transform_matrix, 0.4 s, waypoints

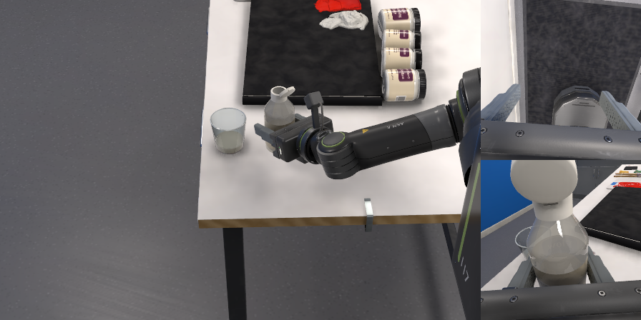R 347 -673 90, 52 -80 -30, -84 -54 0, 57. L 641 234 67, 0 0 -100, 0 -100 0, 110. Camera 377 527 1081, 2 -74 -67, -100 0 -3
right matrix: 0.160 -0.841 0.517 0.347 -0.254 -0.541 -0.801 -0.673 0.954 -0.003 -0.300 0.090; gripper: 0.057
left matrix: 1.000 0.001 -0.002 0.641 0.001 -1.000 0.002 0.234 -0.002 -0.002 -1.000 0.067; gripper: 0.110

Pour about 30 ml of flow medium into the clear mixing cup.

right matrix: 0.159 -0.840 0.519 0.336 -0.251 -0.542 -0.802 -0.675 0.955 -0.003 -0.297 0.068; gripper: 0.052
left matrix: 1.000 0.001 -0.001 0.641 0.001 -1.000 0.001 0.234 -0.001 -0.001 -1.000 0.067
